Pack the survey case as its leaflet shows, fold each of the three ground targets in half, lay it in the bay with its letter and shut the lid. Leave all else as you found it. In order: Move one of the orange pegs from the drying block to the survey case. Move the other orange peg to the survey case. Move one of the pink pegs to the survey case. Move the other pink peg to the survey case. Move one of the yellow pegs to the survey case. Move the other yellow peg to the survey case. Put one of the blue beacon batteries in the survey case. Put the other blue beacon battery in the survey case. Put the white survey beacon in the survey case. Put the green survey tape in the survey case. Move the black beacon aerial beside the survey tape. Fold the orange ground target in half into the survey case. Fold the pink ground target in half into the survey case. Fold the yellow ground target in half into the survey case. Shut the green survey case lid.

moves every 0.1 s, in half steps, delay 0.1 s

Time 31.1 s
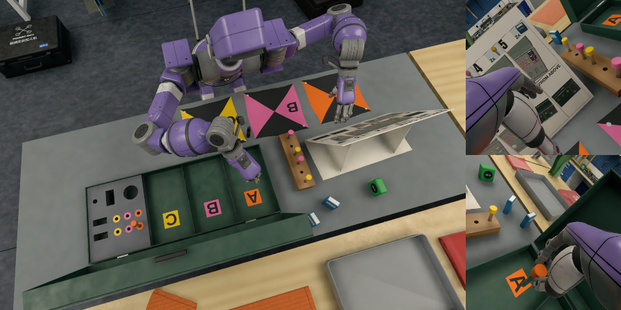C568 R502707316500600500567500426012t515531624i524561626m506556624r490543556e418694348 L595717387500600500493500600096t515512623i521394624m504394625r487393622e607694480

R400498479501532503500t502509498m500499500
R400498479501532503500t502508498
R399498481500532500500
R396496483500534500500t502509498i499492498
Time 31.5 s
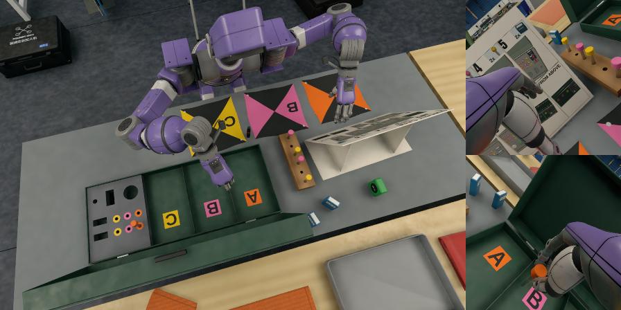C568 R481706311500600500548500412013t515530624i524561626m506557624r490543556e404694354 L595717387500600500493500600096t515512623i521394624m504394625r487393622e607693481

R396498485499534502500
R398498485501532503500e446496540
R398498483500532500500
R401496482500534500500
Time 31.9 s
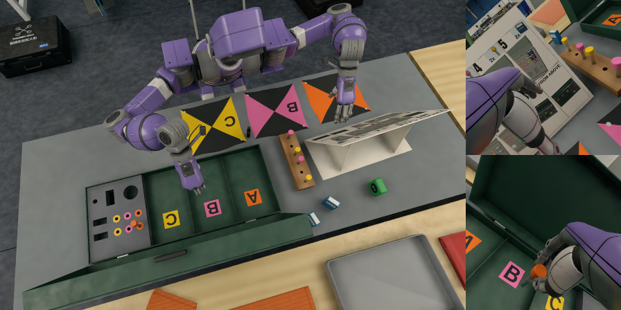C568 R459706308500600500526500403013t515530624i524561626m506557624r490543556e393694362 L595717387500600500493500600096t515512623i521394624m504394625r487393622e607693481

R399498481500534500500
R401498480500532500500
R401500480501532503500
R402500478501530503500i498491497
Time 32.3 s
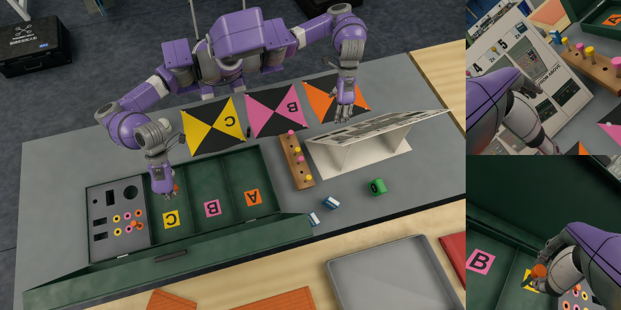C568 R441705304501600500504500400013t515530624i524561626m506557624r490543556e387695368 L595717387500600500493500600096t515512623i521394624m504394625r487393622e607693481

R406502473499528502500t502510497e480496523
R406502467500528500500t502511497m500498499e483496522
R408500465498526499500t502512497i498490497
R408508465499524502500t502513496i498489496m500497498
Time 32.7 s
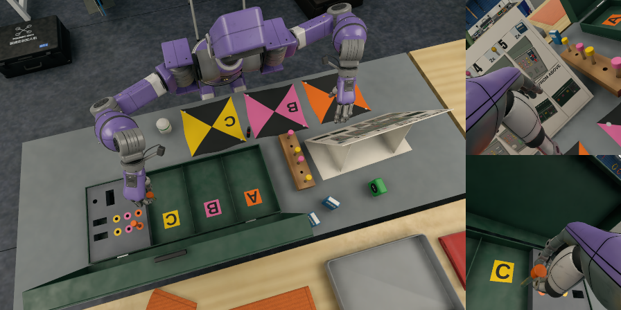C568 R420706299500600501483501401013t515531624i524561626m506557624r490543556e382694373 L595716387500600500493500600096t515512623i521394624m504394625r487393622e607693481

R410522466499524502500
R432538475499518502500m500498499
R464556487500510500500
R489558496
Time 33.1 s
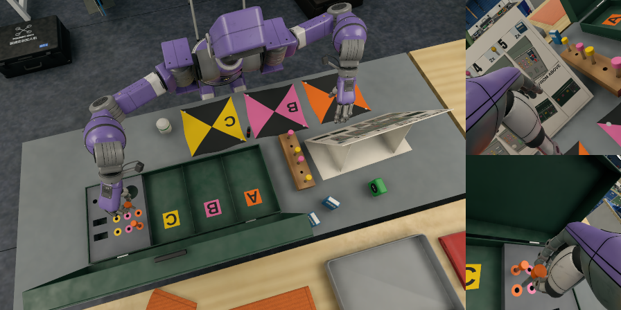C568 R403710292500600501467501406012t515531624i524560626m506556624r490543556e381696375 L595717387500600500493500600096t515512623i521394624m504394625r487393622e607693481

R496548499
R498530499497500501500
hold
R502502501
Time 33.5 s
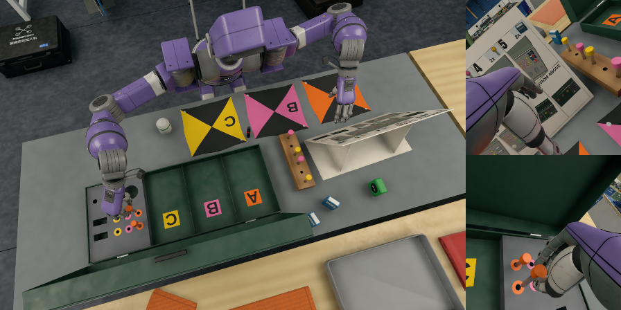C568 R401720291500600500466500406012t515531624i524560626m506556624r490543556e378698378 L595717387500600500493500600096t515512623i521394624m504394625r487393622e607693481

hold
hold
hold
R500500500501500498500
R498502499
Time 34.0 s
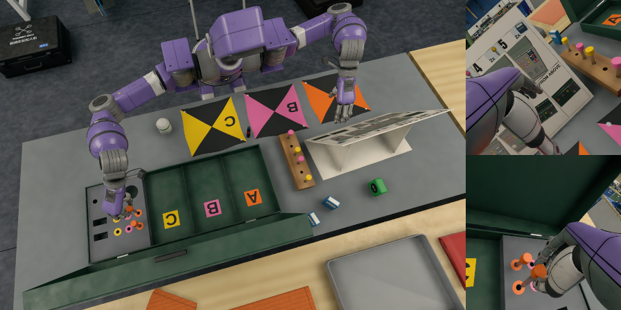C568 R401720291500600500466500406012t515531624i524560626m506556624r490543556e378698378 L595717387500600500493500600096t515512623i521394624m504394625r487393622e607693481

R496504499499500497500
R496506499497500495500
R496508499496500492500
R494510500496500492500
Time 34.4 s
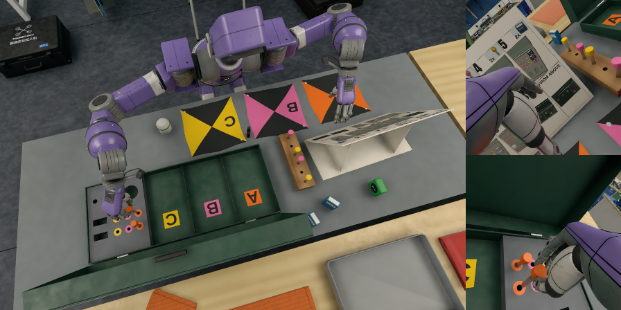C568 R401721291503600499466500406012t515531624i524560626m506556624r490543556e378699380 L595717387500600500493500600096t515512623i521394624m504394625r487393622e607693481

R496512501497500495500t504513497i497489496
R497516501497500495500
R498520499
R496522499
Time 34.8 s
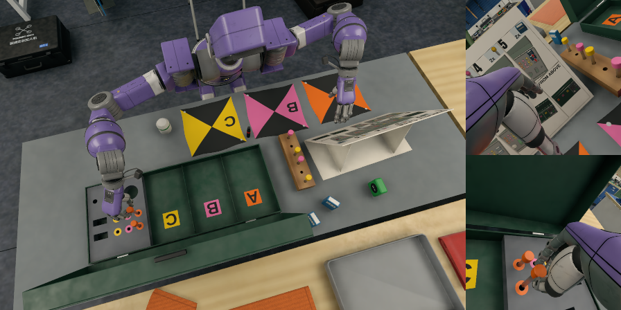C568 R400725291507600497466499406013t515530624i523560626m506556624r490543556e376699382 L595717387500600500493500600096t515512623i521394624m504394625r487393622e607693481

R498524499
R500524500
R500524500
R500522500
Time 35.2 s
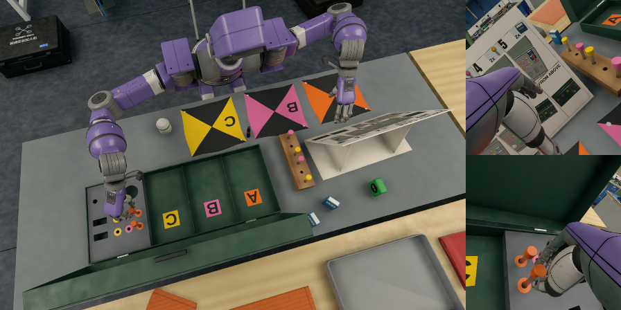C568 R400730291507600497466499406013t516530624i523561626m506556624r490543556e375700383 L595717387500600500493500600096t515512623i521394624m504394625r487393622e607693481

R500520500
R502516501t502513496m500499500
R500512500
R500510500
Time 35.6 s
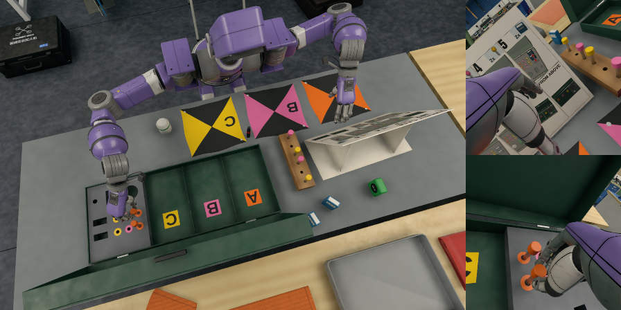C568 R400732291507600497466499406012t515531624i523561626m506556624r490543556e375701384 L595717387500600500493500600096t515512623i521394624m504394625r487393622e607693481

hold
hold
R498508499t501510497i499491497
Rt500503499i500497499m500499500
Rt500499500i500501500m500501500
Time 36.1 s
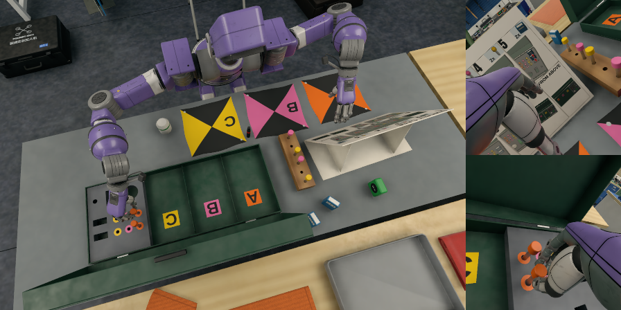C568 R400733291507600496466499406013t515530624i524560626m506556624r490543556e375701384 L595717387500600500493500600096t515512623i521394624m504394625r487393622e607693481

Ri499502500m500502500
Rt501499500i499502500m500503500
Rt501498500i500502500m500503500
Rt500494500i500507500m500508500r500499502
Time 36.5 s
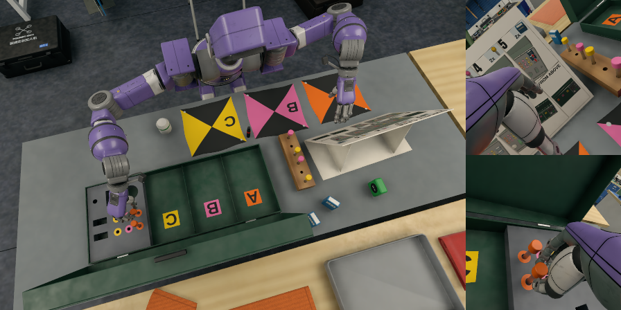C568 R400734291507600497466499406017t515528624i523563626m506558624r490543556e375701384 L595717387500600500493500600096t515512623i521394624m504394625r487393622e607693481

Rt500490500i500511500m500514501r500499505
Rt500493500r500499505
Rt500497500i500504499r500499505
Rr500499505
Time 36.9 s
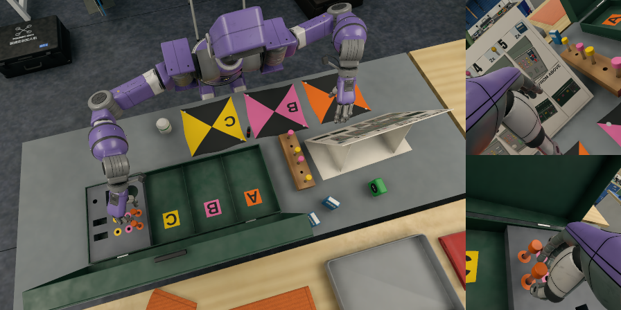C568 R400734291507600497466499406036t515520624i523573626m506571625r490542560e375701384 L595717387500600500493500600096t515512623i521394624m504394625r487393622e607693481

Rm500501500r500499504
Rr500499503
hold
hold
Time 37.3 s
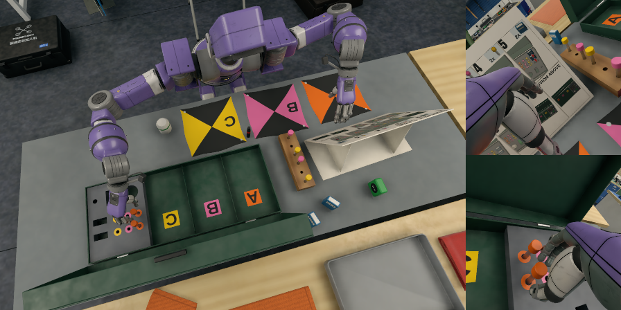C568 R400734291507600497466499406038t515520624i523573625m506573625r490541565e375701384 L595717387500600500493500600096t515512623i521394624m504394625r487393622e607693481

R502488501t500499500i500501500m500501500
R502472501
R500450500
R504436501
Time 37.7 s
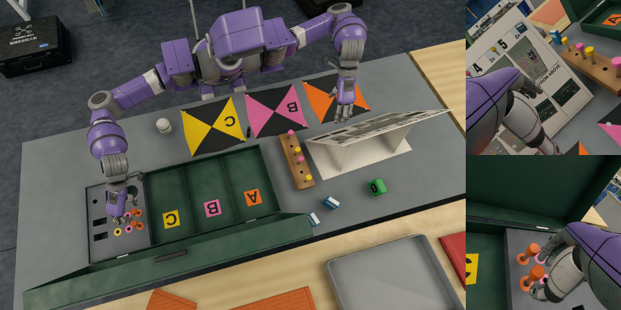C568 R400728291507600497466499406040t515519624i523574625m506574625r490540566e376700383 L595717387500600500493500600096t515512623i521394624m504394625r487393622e607693481

R527432513501492503500e507482485
R553440525502482507500
R575456534504474508500
R591476538504470508500
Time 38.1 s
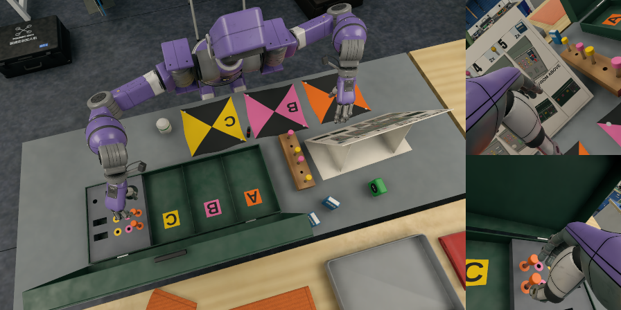C568 R409716296504600498476499403040t515519624i523574625m506574625r490540566e377697380 L595717387500600500493500600096t515512623i521394624m504394625r487393622e607693480

R596490542502468507500
R593492543503468505500
R592496547501468503500
R590502547502470501500
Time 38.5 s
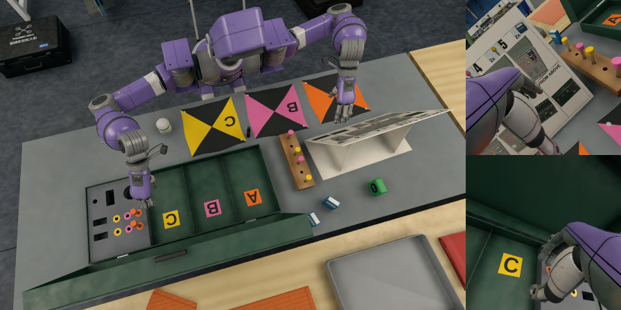C568 R429714305500600499499499400040t515519624i523574625m506574625r490540566e379697377 L595717387500600500493500600096t515512623i521394624m504394625r487393622e607693480

R592504549502468501500
R592502549501468498500e514494481
R592502549501468498500
R593502550501468498500
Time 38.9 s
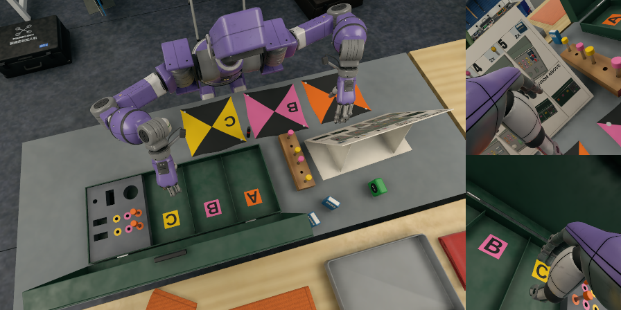C568 R448715316499600500522500402040t515519624i523574625m506574625r490540566e382697373 L595717387500600500493500600096t515512623i521394624m504394625r487393622e607693480

R593504552503468499500
R589506550502470501500
R587504552500468500500
R588502552501468498500
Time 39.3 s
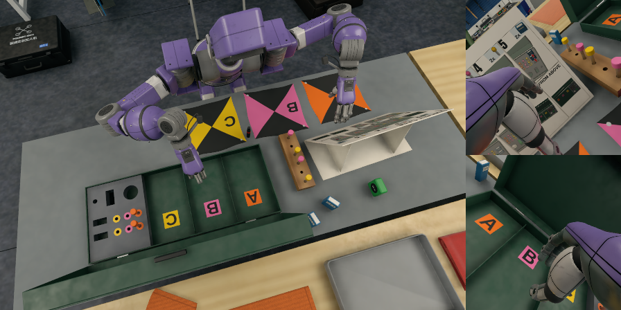C568 R465715325499600500541500409040t515519624i523574625m506574625r490540566e387697367 L595716387500600500493500600096t515512623i521394624m504394625r487393622e607693480

R590502553501468498500e546494460
R593504552500468500500e555492456
R592504549500468500500e562494456
R588506548503470499500e563498459
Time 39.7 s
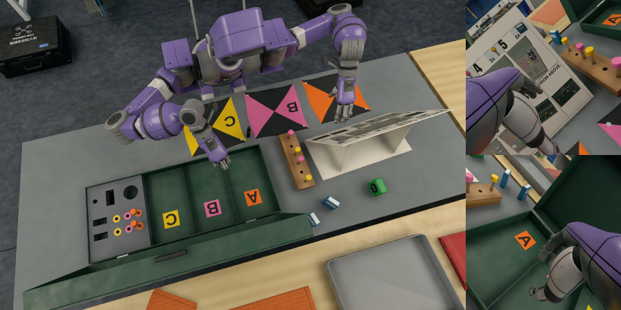C568 R486716337499600499563500422040t515519624i523574625m506574625r490540566e401696356 L595717387500600500493500600096t515512623i521394624m504394625r487393622e607693481

R589504551501468498500
R594502554500468500500
R594500554500468500500
R590502553501468498500
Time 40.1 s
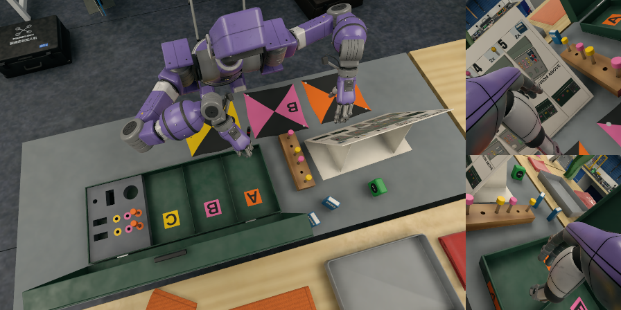C568 R503717347499600500577501436040t515519624i523574625m506574625r490540566e413695350 L595717387500600500493500600096t515512623i521394624m504394625r487393622e607693480

R590504553501468498500
R588506552501468498500e583494482
R588504552500468500500
R587506550500472500500
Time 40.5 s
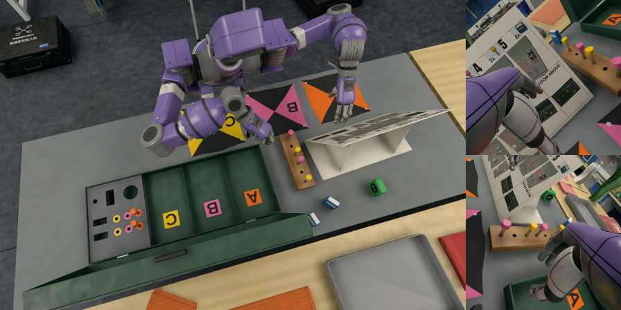C568 R522717358499600500590500456040t515519624i523574625m506574625r490540566e431695345 L595717387500600500493500600096t515512623i521394624m504394625r487393622e607693480

R592508541501476498500
R596512529501480498500
R600518522501484498500
R591526516501488498500
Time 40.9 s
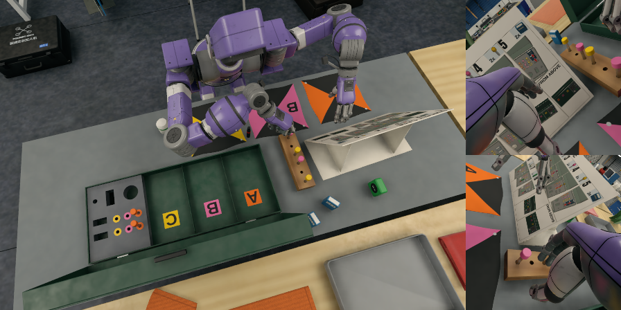C568 R544720367499600500596501473040t515519624i523574625m506574625r490540566e455695344 L595717387500600500493500600096t515512623i521394624m504394625r487393622e607694480

R564544511501492498500
R530556503499496497500e518528503
R511552499e499526502
R503538499e496520501
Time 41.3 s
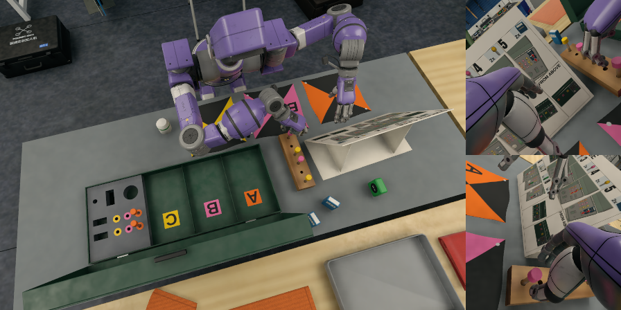C568 R553729368500600500597500477040t515519624i523574625m506574625r490540566e462699345 L595717387500600500493500600096t515512623i521394624m504394625r487393622e607694480

R499520497500500500500
R499508497
hold
hold
